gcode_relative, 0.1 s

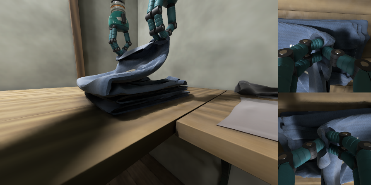R 454 -99 1003, 0 0 -100, -58 82 0, 1, tips 0 -8 142, 12 10 144, -12 10 145. L 633 31 1003, 7 -5 -100, 57 -82 9, 0, tips 0 4 141, 12 -9 145, -12 -8 145. Base. Head -5 10. Camera 180 -8 894, 98 -9 -17, -9 -100 0

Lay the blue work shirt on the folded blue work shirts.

T1 G91 G1 X5.9 Y-8.5 Z-10.8 A0.0 B0.0 C0.0 S0.0
T2 G91 G1 X6.6 Y-7.8 Z-11.2 A-0.4 B-0.4 C0.0 S0.0
